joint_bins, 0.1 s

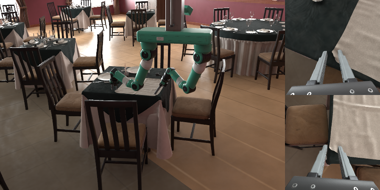R joints -53 16 100 -160 90 -35, 202 206 782, -2 54 -84, 100 4 0, 30. L joints 78 16 100 -157 92 -40, 185 602 781, 46 28 -84, 53 -85 0, 30. Torso joints 199. Base. Camera -1861 -416 1757, 85 31 -42, 33 -94 -4

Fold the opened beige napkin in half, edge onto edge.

126 127 125 127 123 126 96 127 127 124 127 123 127 96 128 128 128 128
